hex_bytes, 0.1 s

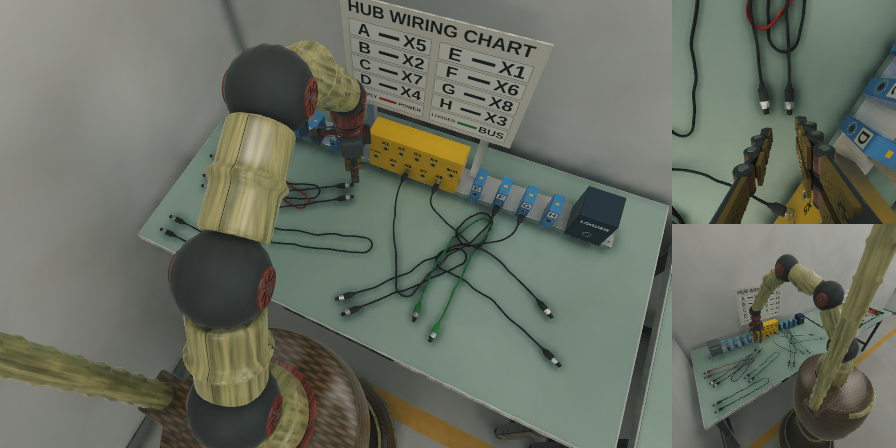R -41 984 651, 1 100 0, -7 0 100, 28. Base. Camera 1923, -8 89 45, 100 9 0

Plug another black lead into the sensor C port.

81580C8258047FF840C9C800800800
